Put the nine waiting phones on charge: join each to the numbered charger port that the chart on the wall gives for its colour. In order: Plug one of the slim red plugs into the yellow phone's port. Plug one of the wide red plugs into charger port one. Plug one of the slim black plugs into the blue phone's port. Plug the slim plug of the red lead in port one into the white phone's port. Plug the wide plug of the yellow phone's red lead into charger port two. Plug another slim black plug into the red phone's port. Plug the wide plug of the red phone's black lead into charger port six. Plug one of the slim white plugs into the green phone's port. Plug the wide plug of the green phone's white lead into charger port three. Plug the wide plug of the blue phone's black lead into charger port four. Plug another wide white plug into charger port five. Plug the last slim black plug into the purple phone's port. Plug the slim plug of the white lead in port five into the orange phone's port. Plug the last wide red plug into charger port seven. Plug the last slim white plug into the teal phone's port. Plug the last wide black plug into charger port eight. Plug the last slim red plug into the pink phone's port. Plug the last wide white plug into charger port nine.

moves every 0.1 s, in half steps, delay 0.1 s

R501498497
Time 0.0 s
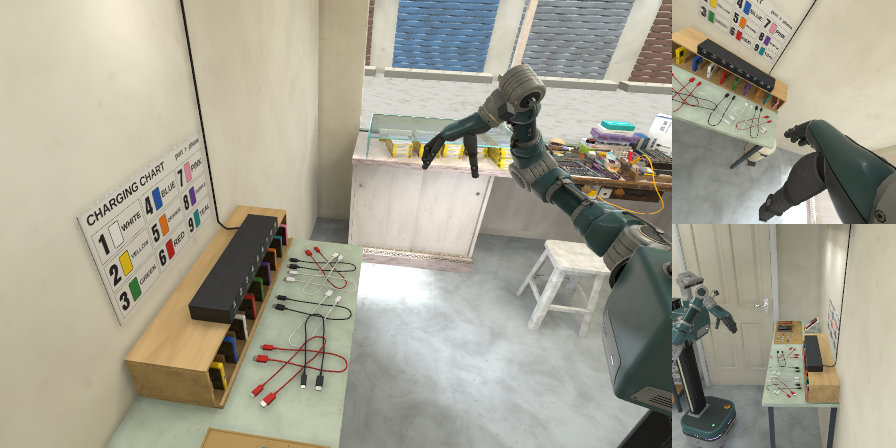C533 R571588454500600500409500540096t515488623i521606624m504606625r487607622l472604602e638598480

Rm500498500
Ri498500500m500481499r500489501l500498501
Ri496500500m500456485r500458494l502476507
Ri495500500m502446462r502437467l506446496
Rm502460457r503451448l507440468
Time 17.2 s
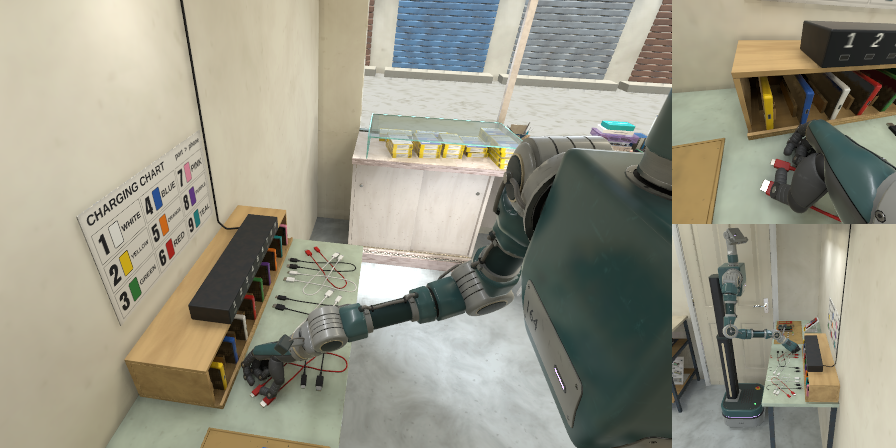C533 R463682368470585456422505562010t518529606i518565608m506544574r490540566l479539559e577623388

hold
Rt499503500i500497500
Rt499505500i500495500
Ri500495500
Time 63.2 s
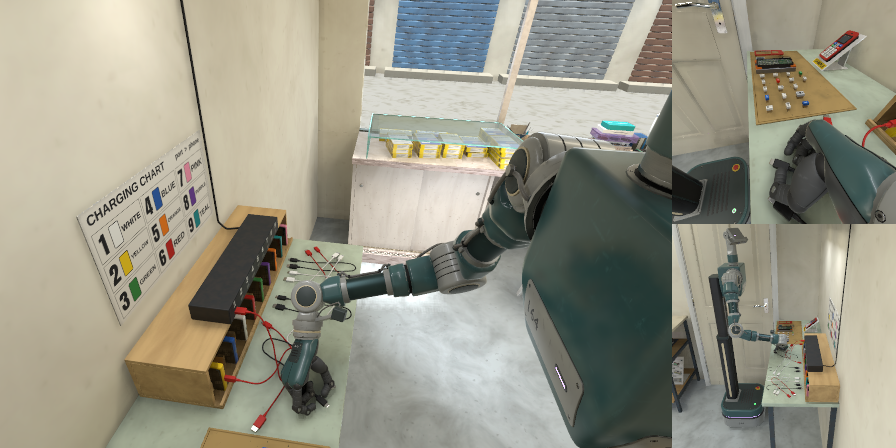C533 R496682361544585470438505422011t519529606i518565607m507544574r490540566l479539560e566619397

R498506494493502508500
R503508498494502505500i500501501
R503508498497500502500
Rt500500501
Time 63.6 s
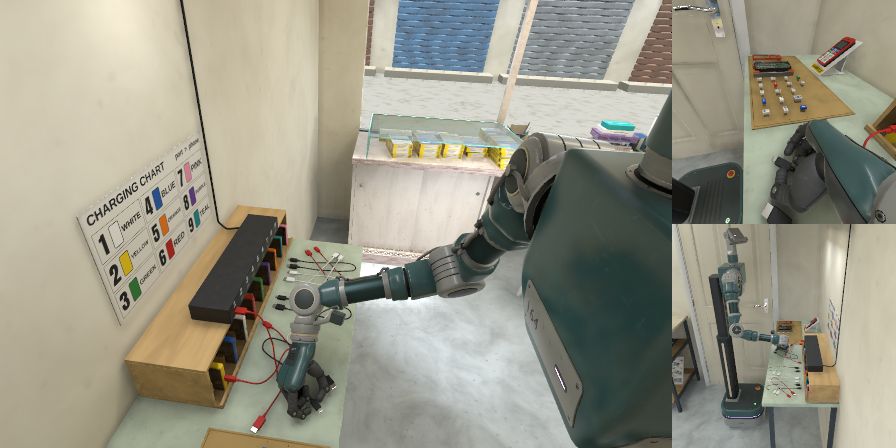C533 R495683359541585467437501423010t517529606i518564607m507544574r490540566l479539560e565619396

hold
hold
Ri499502502
hold
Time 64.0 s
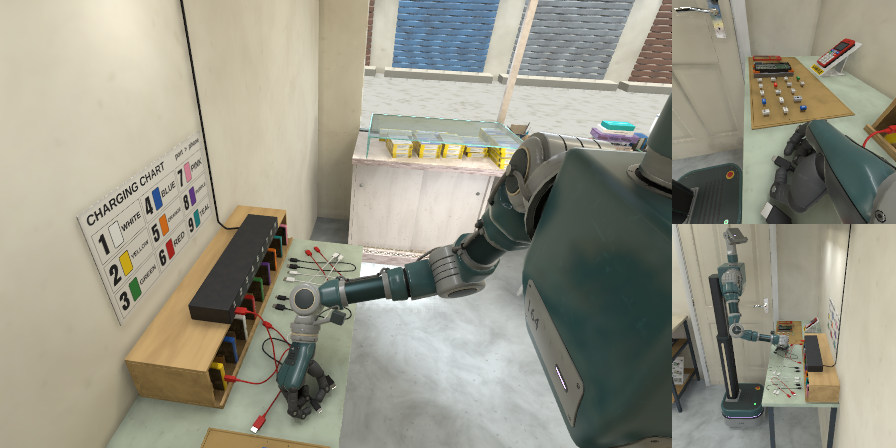C533 R494683359541585467437500422010t518529606i518564607m507544574r490540566l479539560e565619396

Rt499501501i499501502
Rt499505501i500496501
hold
Rt499504500i500495500
Ri501495500
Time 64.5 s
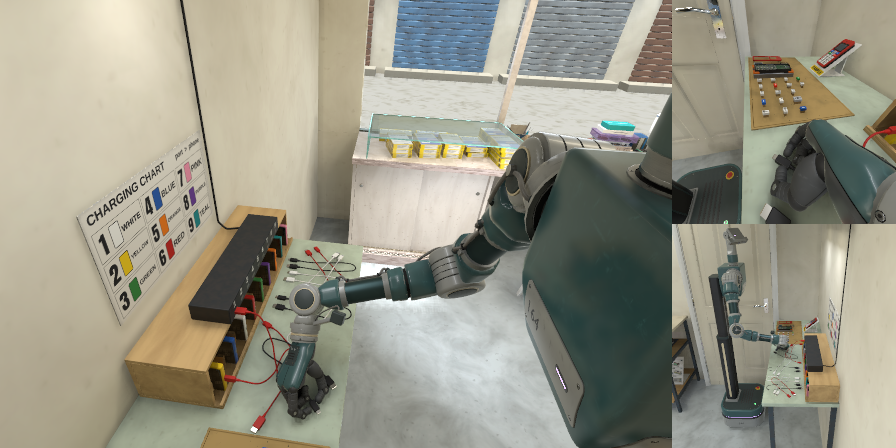C533 R494683359540585467437500422005t519532606i518562608m507544574r490540566l479539560e565619396

Rt499502500
Rt499499499i500499499
Rt499504498i500495498m500500498r500500497l500500498
Rt500507497i501493497m500500497
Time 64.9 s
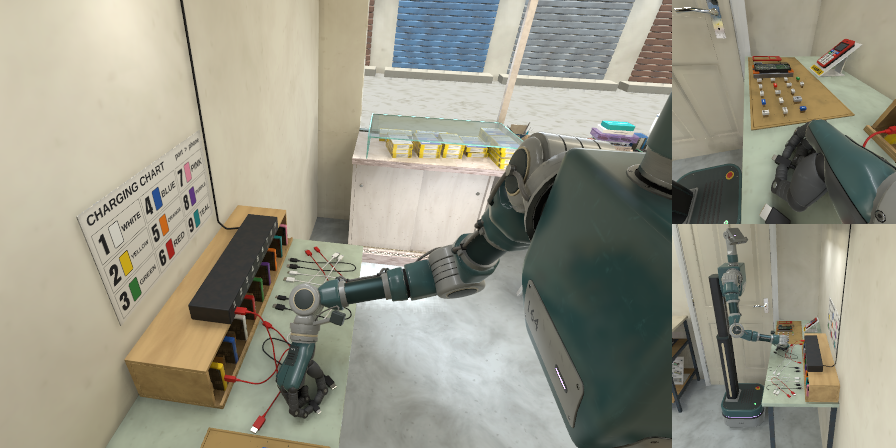C533 R494683359540585467437500422003t519533606i519559607m507544574r490540566l479539560e565619396

R506500501m500500497r500500497l500500497
R506492501m500500497r500500497
R506484498t500507497i501493497m500500497r500500497l501501498
R505478496t500505498i501494498m500500497r500500497l501501498
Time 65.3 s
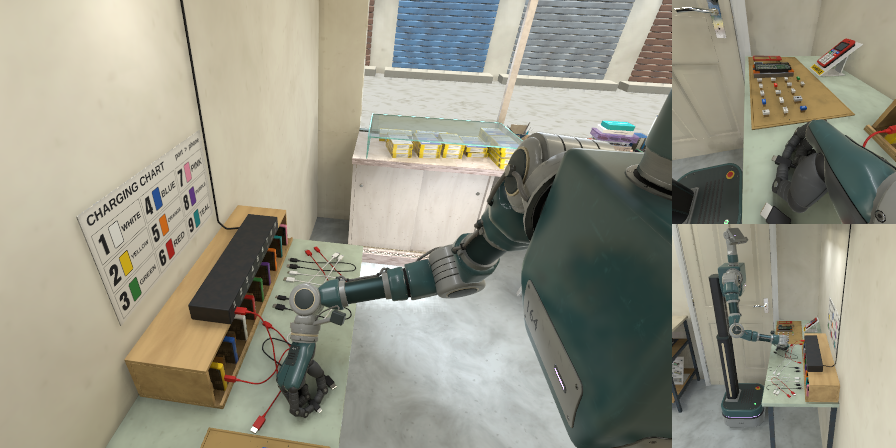C533 R494683359541585467437500422002t518534606i519558607m507544570r490540562l479539556e566619396

R502476496t500503499i501496499m500500497r500500497l500501498
R499474498t500502499m500500497l500500498
R499480498i500497498r500501498l500500498
Rm500501499l500501499
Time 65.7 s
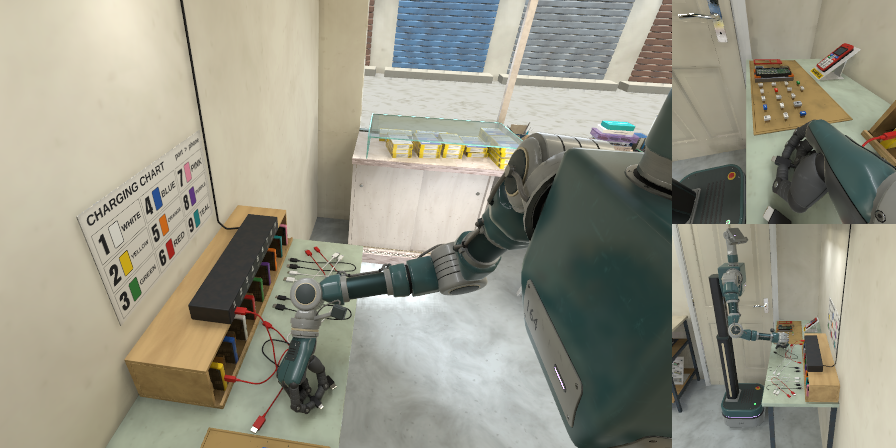C533 R495678359541585467437500422002t518534606i519558608m507544566r490540559l479540554e567619397

hold
hold
R504484502496510498500
R505468506493520495500
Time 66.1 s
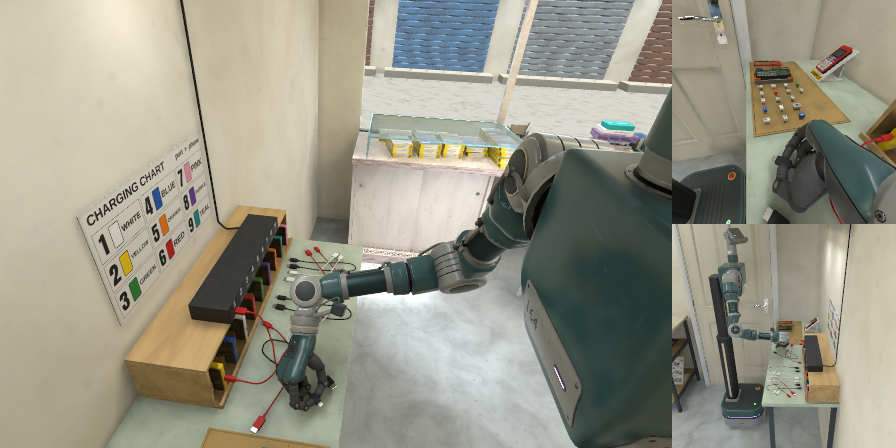C533 R495677359541585467437500422002t518534606i518558608m507545565r490541558l478541553e567618398

R504460512494534489500
R504460515495546481500
R501462517494552474500e542496505
R499464518494554467500e535496503
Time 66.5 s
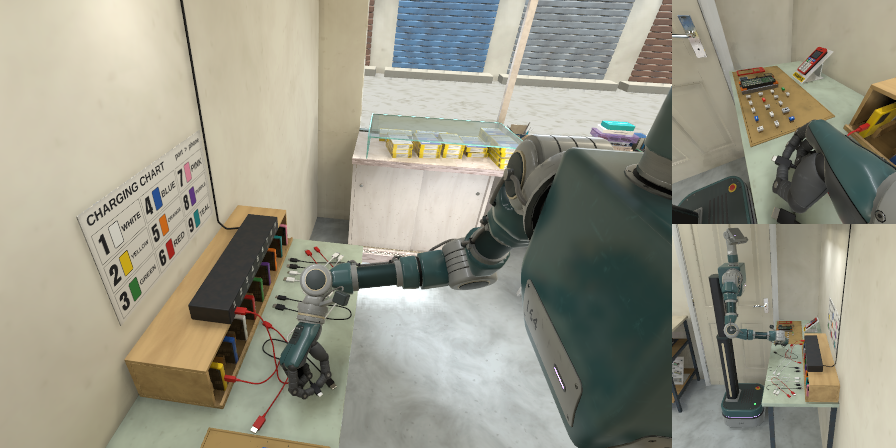C533 R495670361538581455422503438002t518534606i518558608m507545565r490541558l478541553e574617400

R496468521492554461500
R497472522491552456500
R496476524491548453500
R496478524491544451500
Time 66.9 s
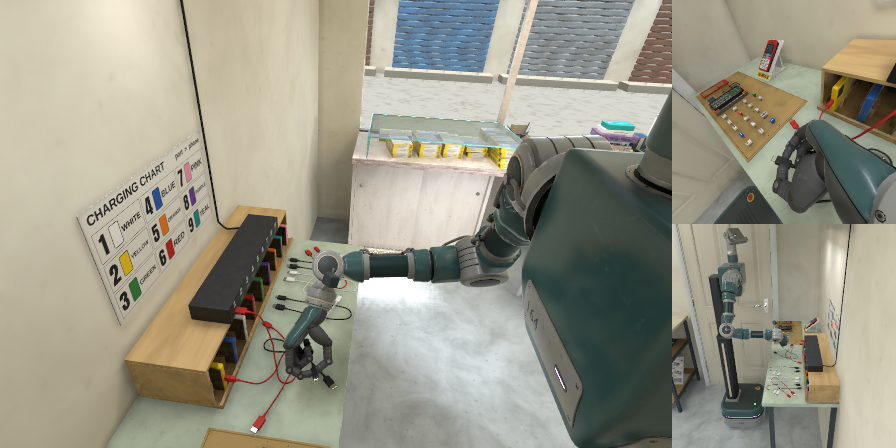C533 R494663365537568436407523470002t518534606i518558608m507545565r490541558l478541553e580616401

R495480522491542451500
R495484522490542449500
R496488524489540447500
R496490524486540447500
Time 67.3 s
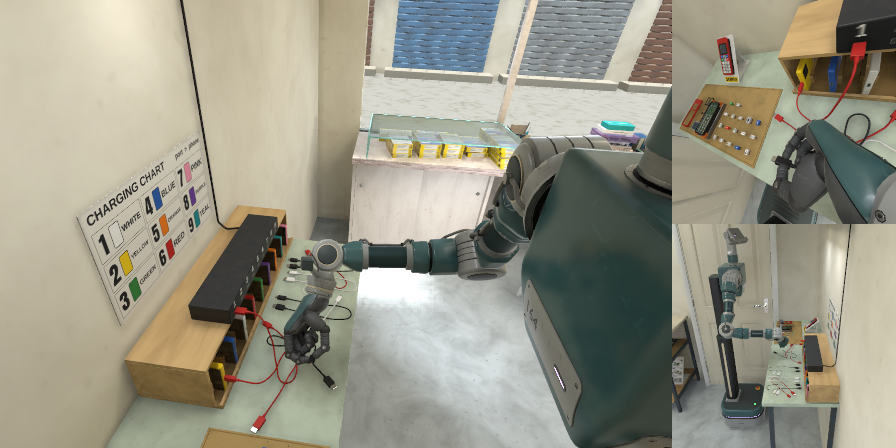C533 R493658369536550421416553495002t518534606i518558608m507545565r490541558l478541553e579614403

R496492524486540447500
R496494521486540447500
R495496522487538449500
R495500522486540450500
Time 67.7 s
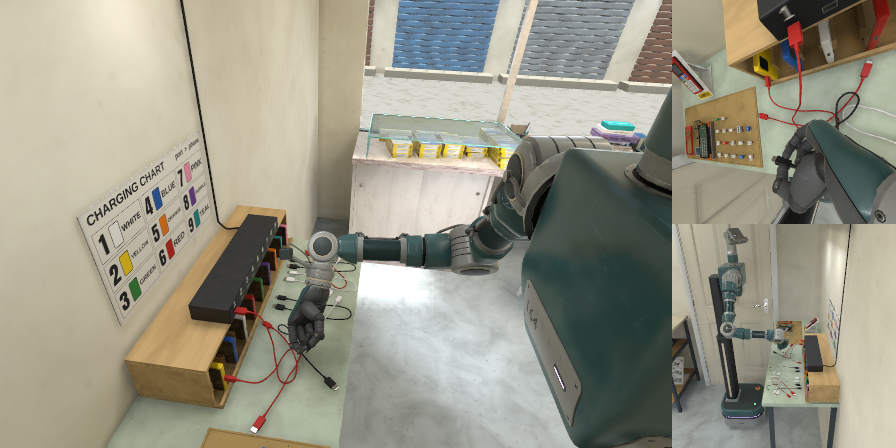C533 R491656374526529408442581509002t518534606i518558608m507545565r490541558l479541553e576613405

R495502522486542450500
R496504521485544453500
R496506521485548456500
R495510519486550457500
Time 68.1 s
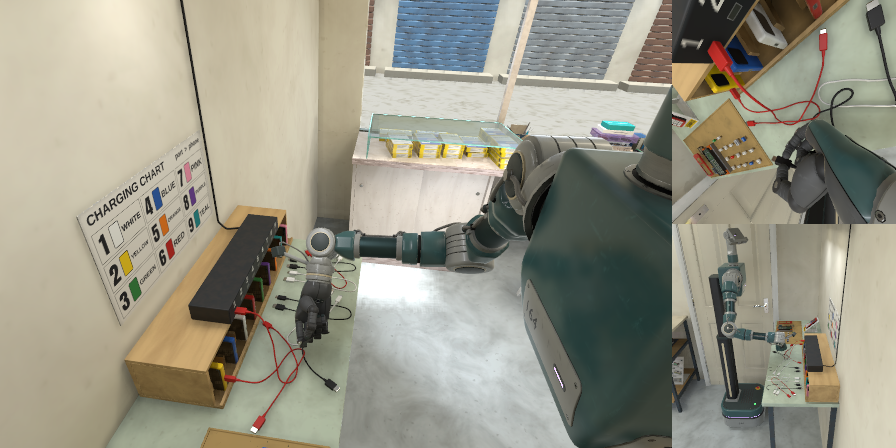C533 R489656379505513401476596512002t518534606i518558608m507545565r490541558l479541553e574612406

R492512519489554463500
R491514517489556467500
R489518519492560473500
R485522517495560478500
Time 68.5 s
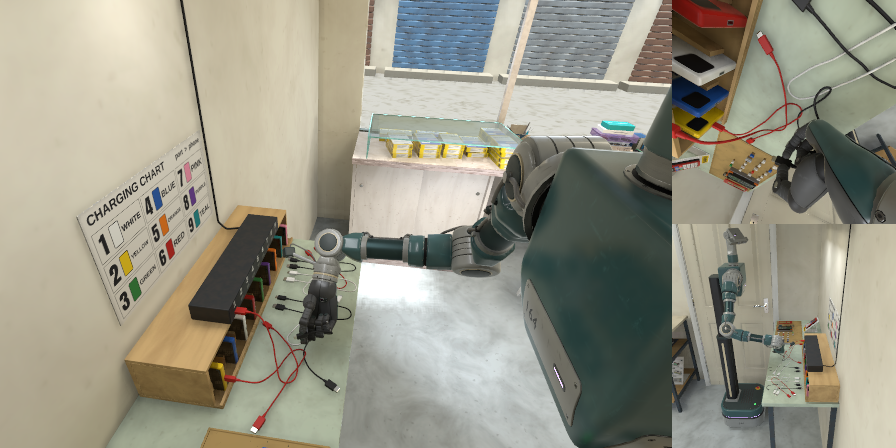C533 R486658384471507405507600506002t518534606i518558608m507545565r490541558l479541553e578614404

R476526514502552486500
R463530509507538492500
R444526506506520498500
R430522502503508500500t500504498i501495498r499501500
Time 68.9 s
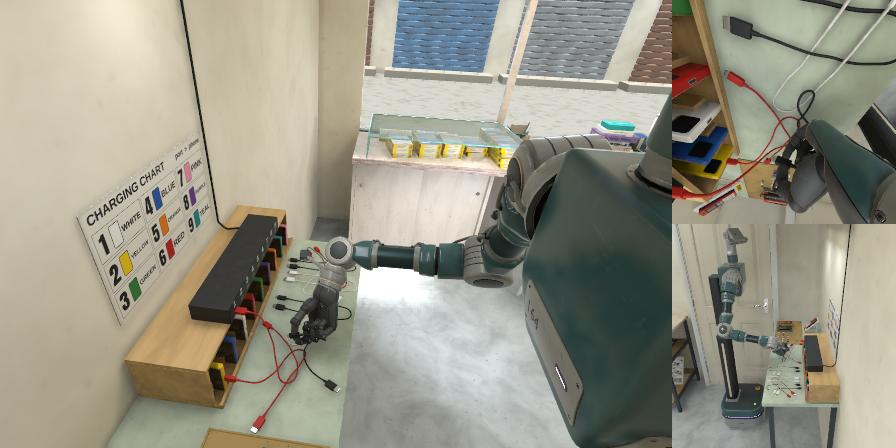C533 R480664388440512421519598500002t518534606i518558608m507545565r490541558l479541553e582616399

R423516500t500505498m500500499r499501499l500500499
R428512493t500506498i501494497m500500498
R444508484i501493496r500501498
R459506471t501508497i502492496l500500499
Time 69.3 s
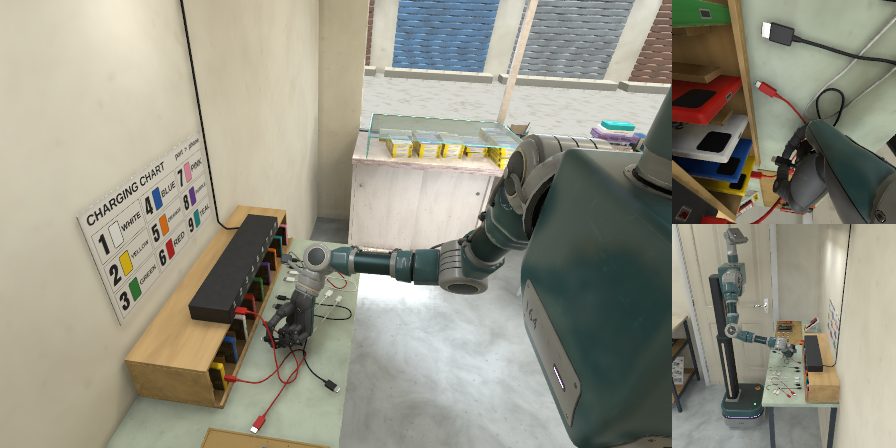C533 R465668388438512423519598500002t517534606i518558608m507545564r490542557l478541552e568619397

R475502461t501507497i501493496
R483498462t501504498i501495498
R493498475i500496498
Rm500500501r500500501l501500501
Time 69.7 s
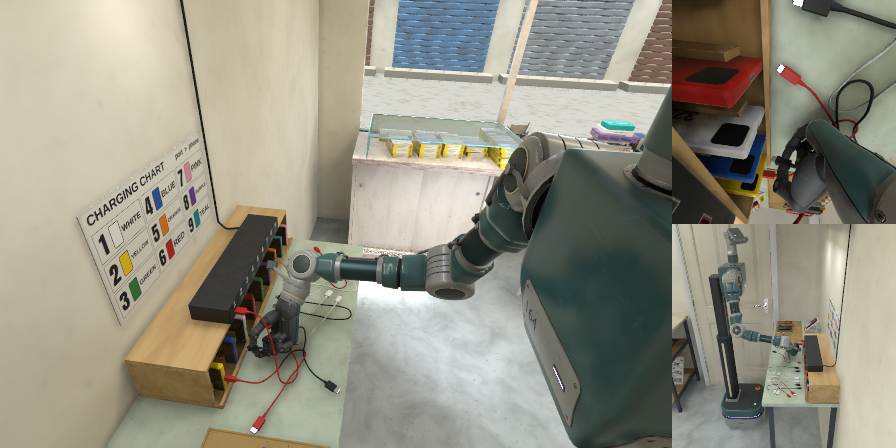C533 R458669382438513423519598501002t517534606i518558608m507545563r490543556l478541551e562620395

R502498499t500504499
Rm500500502
R502500499i501495498r500500501
R493504501t501505498m499500500
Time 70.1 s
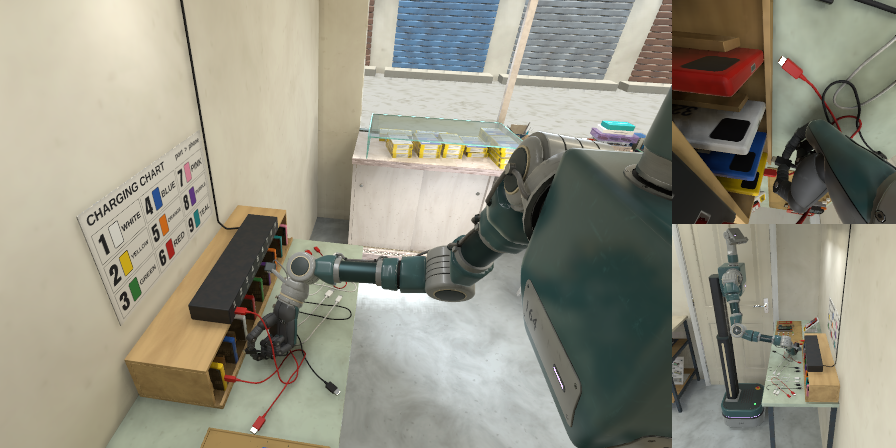C533 R458669381438513423519598501002t517534606i518558608m507545564r490543557l479541552e562620394

R484506500502500499500m500500499r500500499
R481504502l500500499
R486502501m500500499
R490500500
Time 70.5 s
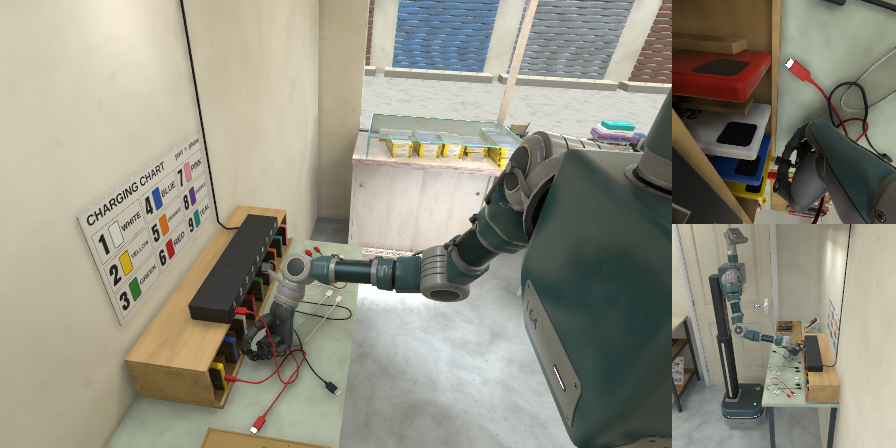C533 R455670381438513423519598501002t517534606i518558608m507545564r490542557l478541552e559620394

R494500499
R496498501
R494498499
R494498499
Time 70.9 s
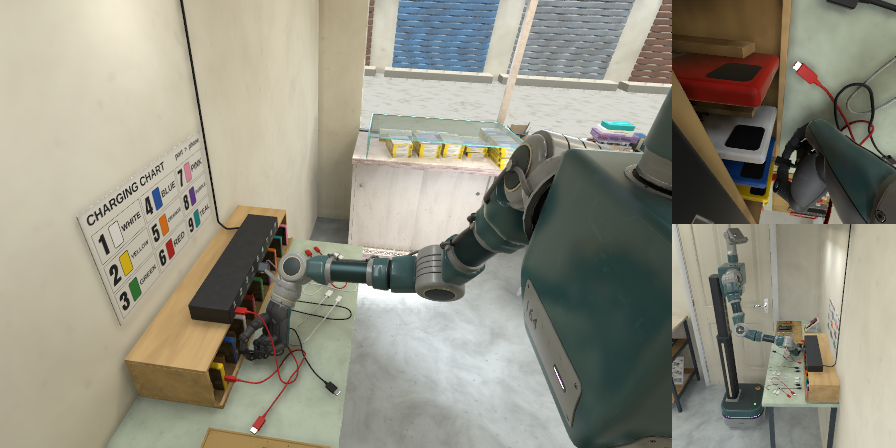C533 R453670382438513423519598501002t517534606i518558608m506545564r490542556l478541551e557620394

R492496499t501506498i501494497m500500499
Rt501507497i501493496r500501499
Rt501508497i501492496
Rt502509496i502491495
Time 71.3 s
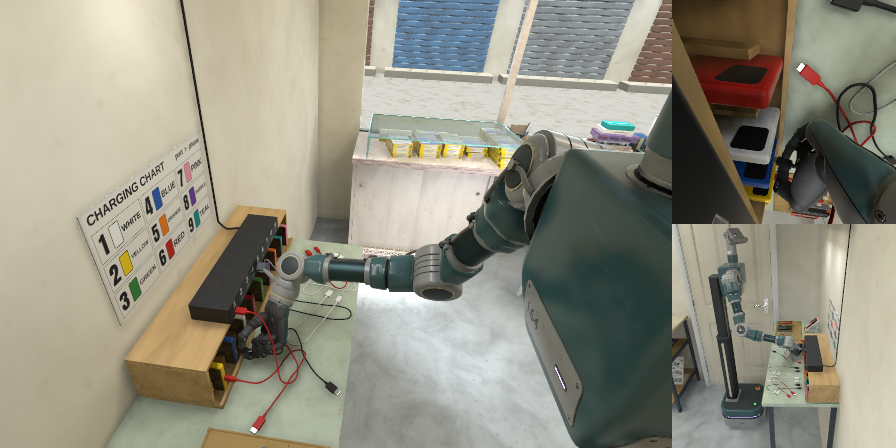C533 R453670382438514423520598501002t517534606i518558608m506545563r490543556l478541551e555619394

Rt502510495i502490494
Rt502513494i503487493
R493498498t503519489i504482488m500500501
R489498499t503520488i504481487
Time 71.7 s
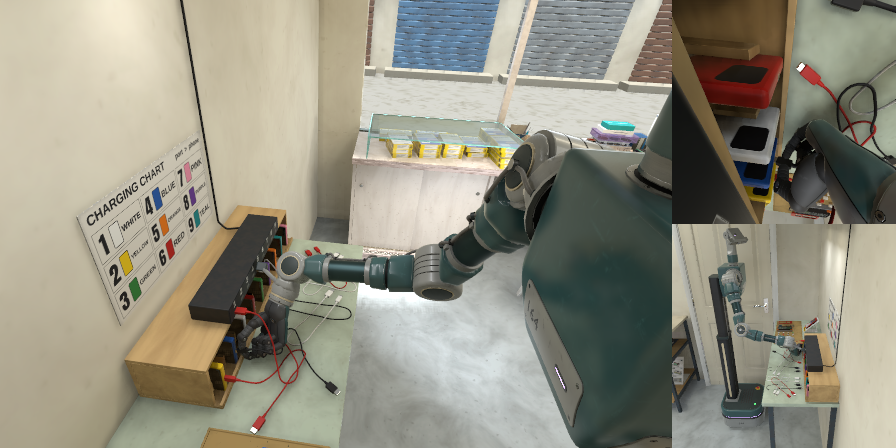C533 R452670382438514423520598501002t517535606i518558608m506545563r490543556l478541551e555619394

R483498501
R480496501m500500499
hold
hold
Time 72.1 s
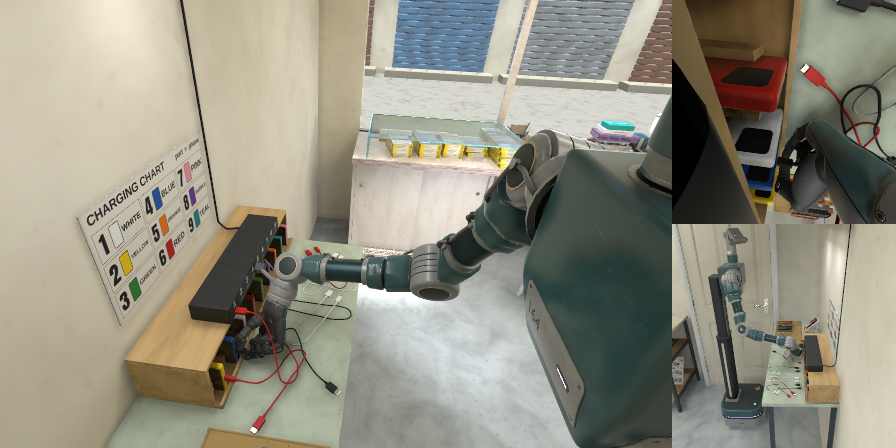C533 R451670382438514423520598501001t515536606i519558609m506545563r490543556l478541551e553619394

hold
R494496499t505517490i503481487m500500501r500500501
R500498500t505509496i502490493m500499505r500499502l500499501
R503498498t504500500i500500498m500499509r500498505l501498506
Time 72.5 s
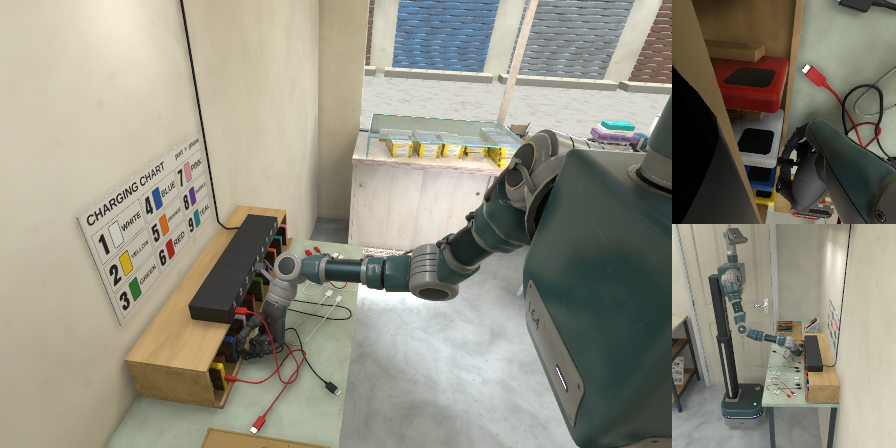C533 R451670382438514423520598501001t515536605i519558609m506545563r490543556l478541551e553619394

R506496495t503496501i499504499m500501508r500498508l500498505
R515494493t502495501i498504499m500500506l500499503
R525496490t501496501i498504499m500500504r500499505l500500502
R531496491m500500502r500500502
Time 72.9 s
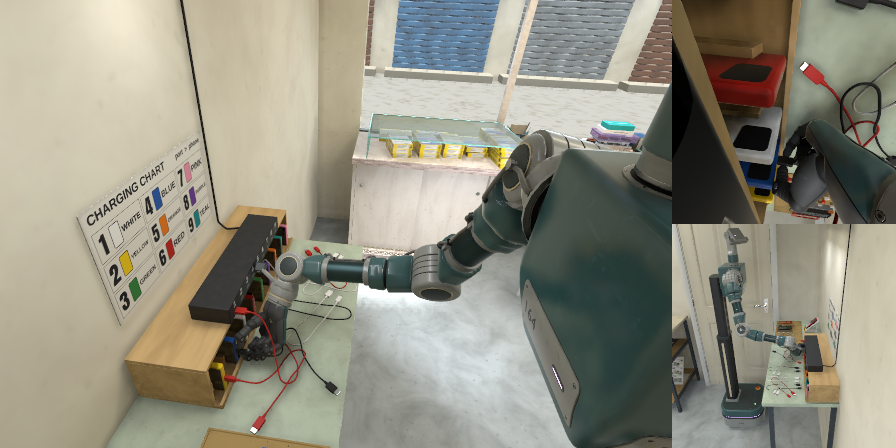C533 R452670382438514423519598502006t518532606i518562608m506544573r490541564l478539556e555619394

R527496492t500501500m500500501l501500502
R516498495l501500502
Rt500501500i500500501l500500502
Ri500499501
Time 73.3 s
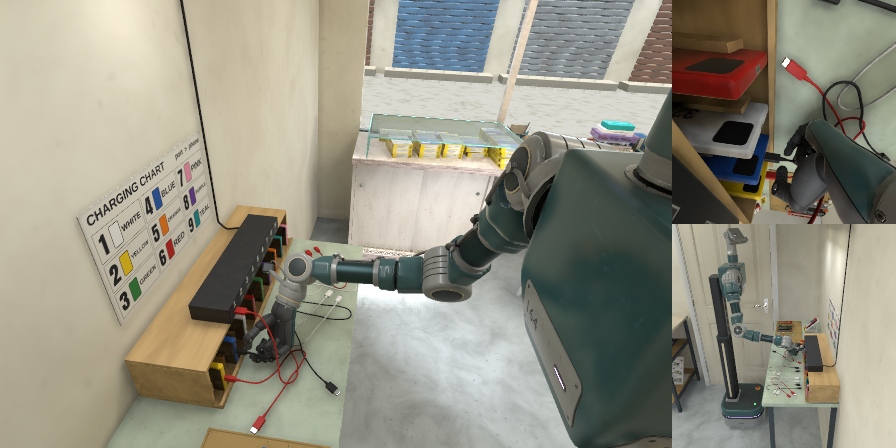C533 R457670381438514423519598502007t518532606i518564607m506544574r490540566l479539559e560620394

hold
R502498499t500498500i500501500
R505498503
R508498514
R513498526
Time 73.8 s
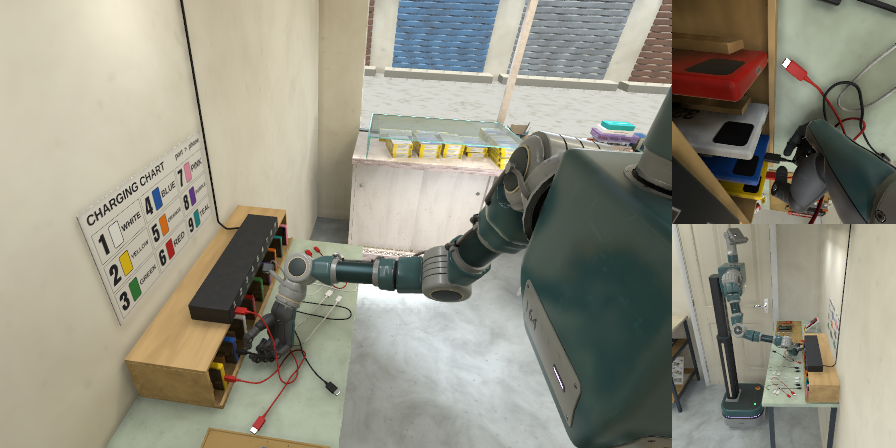C533 R457670381438513423519598501008t518531606i518564608m506544574r490541566l479539560e561620394

R515496534
R516490543
R516482546
R518468545
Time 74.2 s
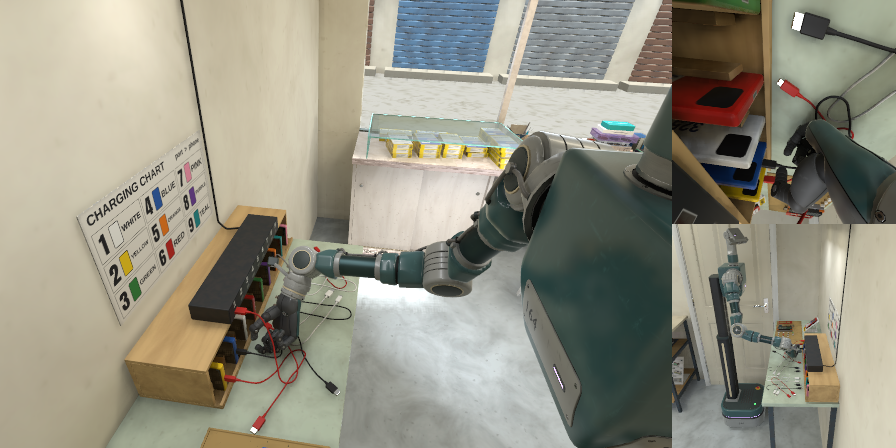C533 R459669388438513423519598501009t518530606i518564608m506544574r490541566l479539560e562619397

R520458535503500500500
R524462527512502498500
R526474517523504497500
R523486513539504495500
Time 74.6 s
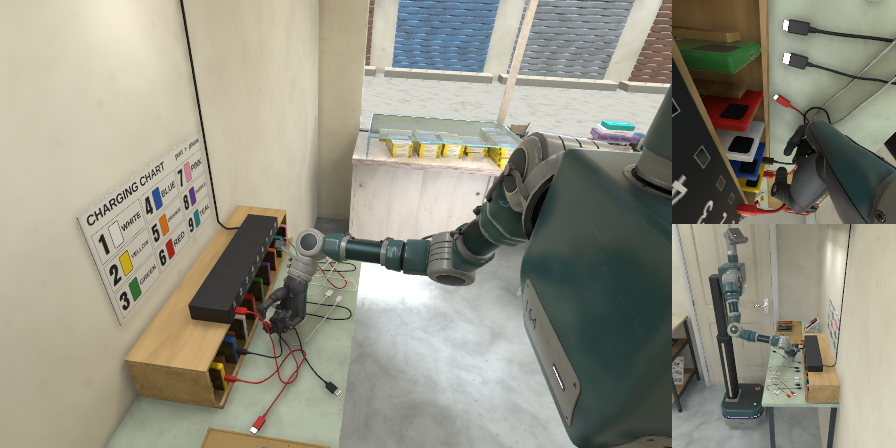C533 R463662396437516424520598504009t518530606i518564608m506544574r490541566l479539560e566616402

R520492512551504493500
R514498512556504494500
R512502511558506492500
R509506511559506491500
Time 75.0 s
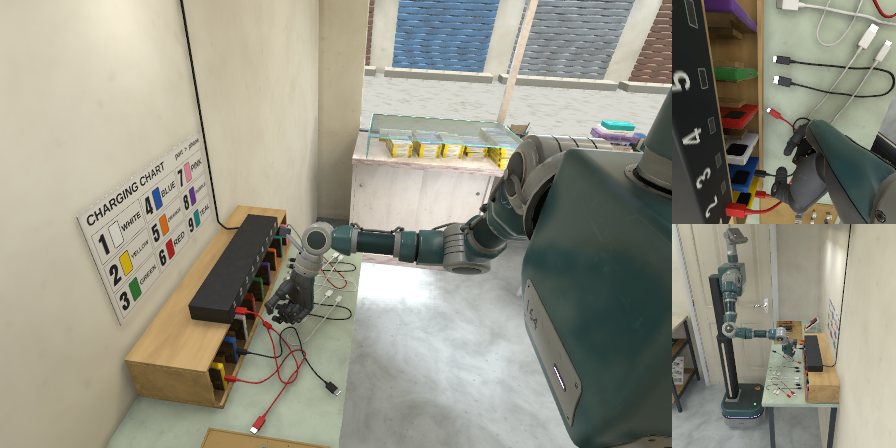C533 R467662400437542435525591534009t518530606i518564608m506544574r490541566l479539560e573612406

R509508511560506488500
R506512511560506488500
R502514512560506488500
R500518510558506487500
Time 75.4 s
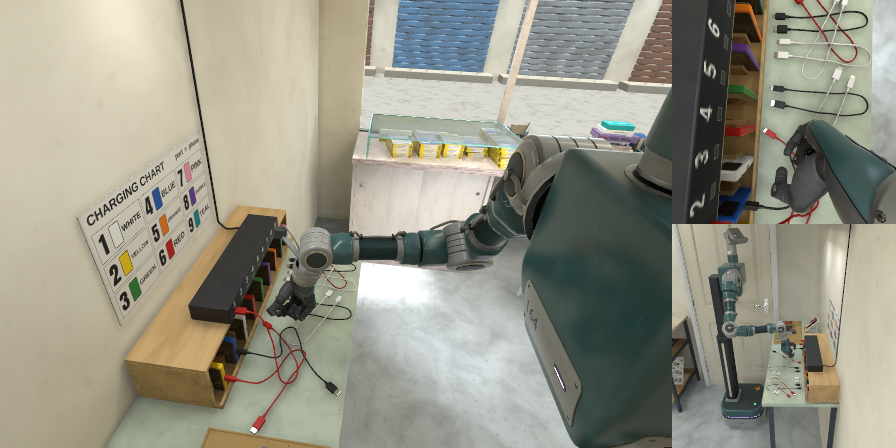C533 R469664404439569461533567567009t518530606i518564608m506544574r490541566l479539560e573612407

R499520508558506487500
R496522508557506485500
R495524507556506486500
R496526508548506487500
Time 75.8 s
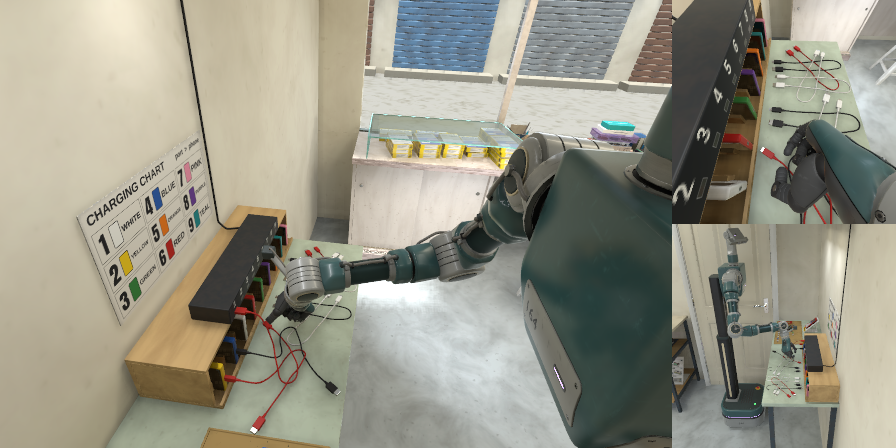C533 R468669407445583494540532586009t518530606i518564608m506544574r490541566l479539560e565616402

R495528507540504489500e459512474
R493528508529504492500e464506480
R492526506519502495500
R497516502
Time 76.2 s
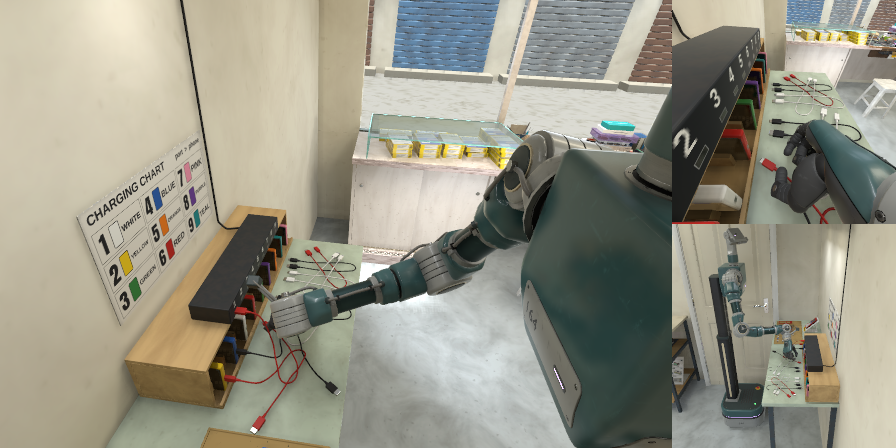C533 R467675410452585520544503590009t518530606i518564608m506544574r490541566l479539560e557618396

R499506498
hold
hold
R491512502t500498500i500501500
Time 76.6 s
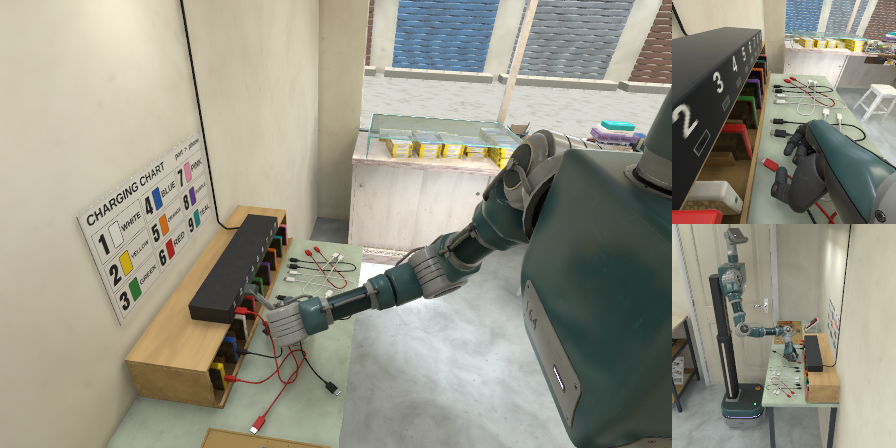C533 R466677411453585524545500590009t518530606i518564608m506544574r490541566l479539560e556619395

R482524506
R479528506
R485524504
R492518503
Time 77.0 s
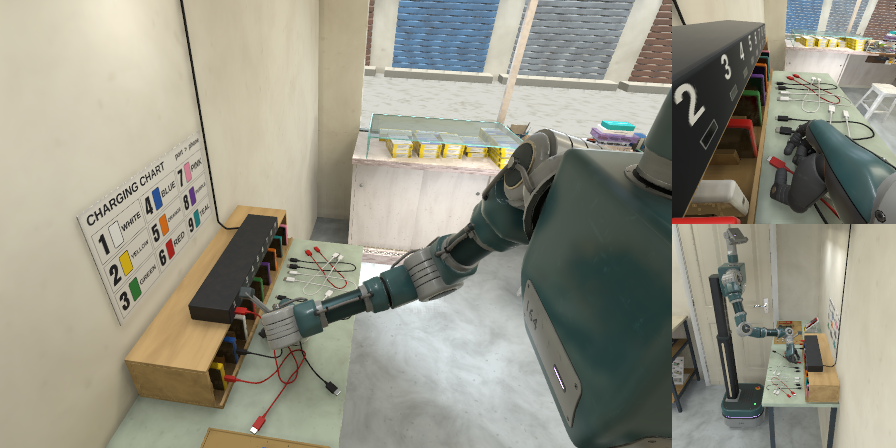C533 R463681412453585523545500590011t518528606i518565608m506544574r490541566l479539560e552619393

R501514502
hold
R500510500
Rt499500500i499501500
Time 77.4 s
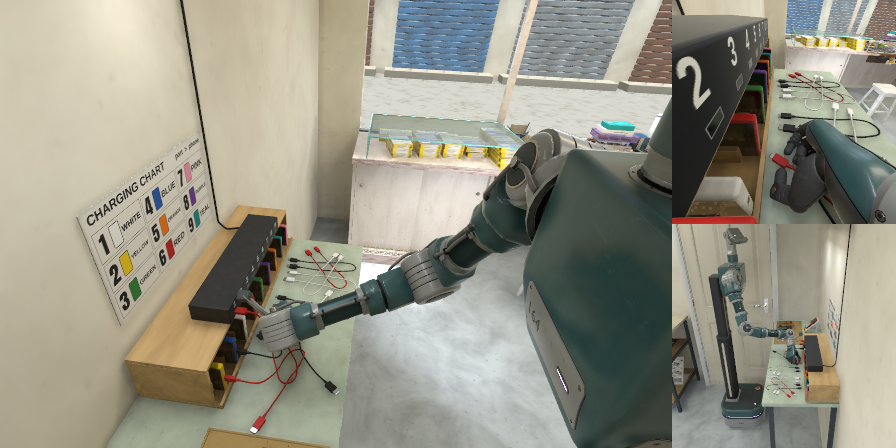C533 R462683413453585524545500589011t518528606i518565608m506544574r490541566l479539559e551619392

hold
Rt499503500i500498500
R502510499t500505500i501496500
hold
Ri500496500
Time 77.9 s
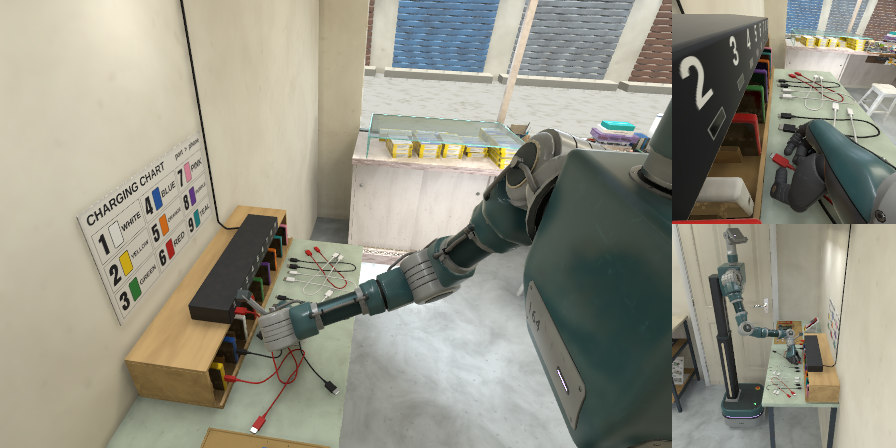C533 R462683413454586524545500589008t518530606i518564607m506544574r490541566l479539559e550619392

Ri500496501
Rt499501501i500496501
Rt499500500i500500501
R502508499t499502499i500497499m500500499
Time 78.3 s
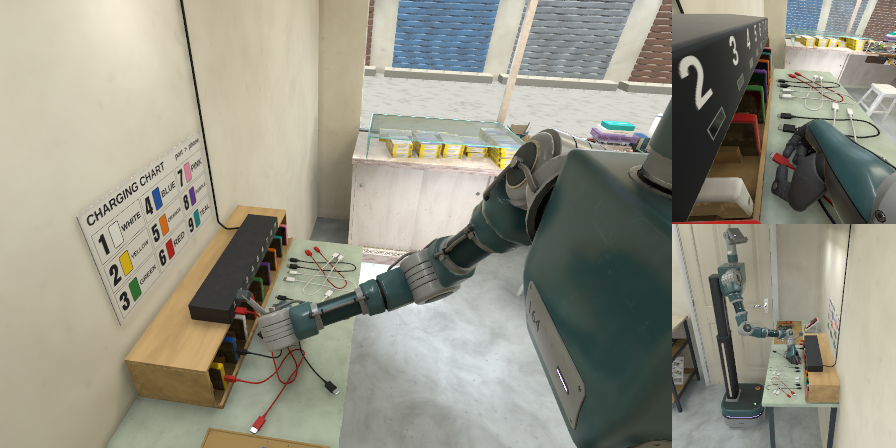C533 R462683413454586524545499589003t518533606i518559608m506544574r490541566l479539559e550619392

R502502499t500505497i501494497m500500497r500500497l500500498
R502492499t500508497i501492496l501500497
R502484499m500500497r500500497
R502478496t501507497m500500497r500500497l501501497
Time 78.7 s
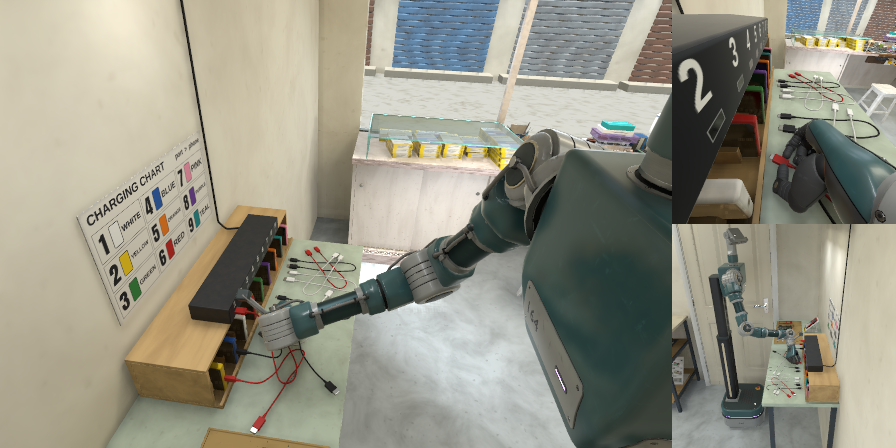C533 R462682413454586523545500589002t517534605i518558607m506544572r490540563l479539558e551619392

R503472495t501505498i501495497m500500497
R503472498t501503499i501496498m500500497r500500497l500500498
R502482499m500500497r500500497l500500498
Rt500503499m500500497r499501498
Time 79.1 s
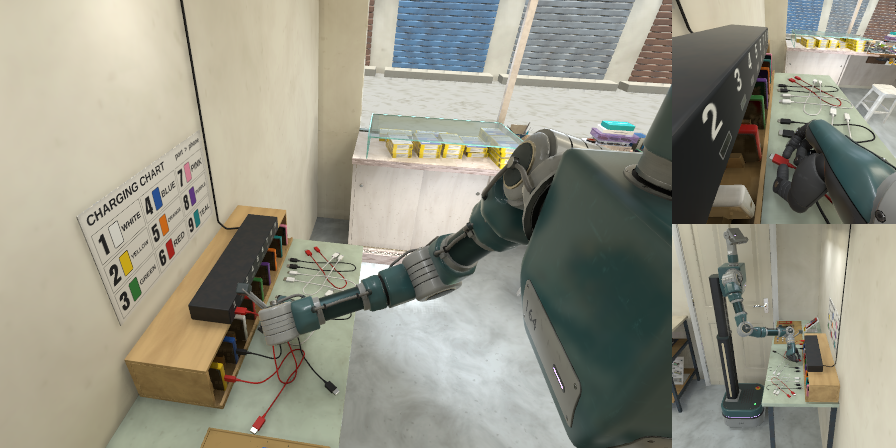C533 R462678413453585523544500590002t518534606i518558608m506544568r490540560l479540555e552619393

Rm500501498l500501499
hold
R503496498498500501500
R508488497492500503500e510494515
